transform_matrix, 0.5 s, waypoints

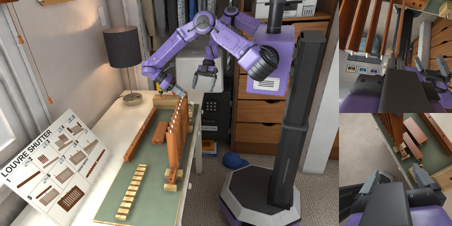R 371 78 201, 7 64 -77, 99 -12 -1, 94. L 420 235 232, -75 -17 -64, 22 -97 0, 7. Base. Camera 5 1208 746, 40 -77 -50, -91 -41 -9
right matrix: 0.096 0.993 0.072 0.371 0.762 -0.120 0.636 0.078 0.640 -0.006 -0.768 0.201; gripper: 0.094
left matrix: 0.628 0.224 -0.746 0.420 0.143 -0.975 -0.172 0.235 -0.765 0.002 -0.644 0.232; gripper: 0.007
base: 0.000 0.000 0.000

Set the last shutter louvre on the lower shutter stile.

left matrix: 0.627 0.223 -0.746 0.421 0.142 -0.975 -0.172 0.236 -0.766 0.002 -0.643 0.221; gripper: 0.000
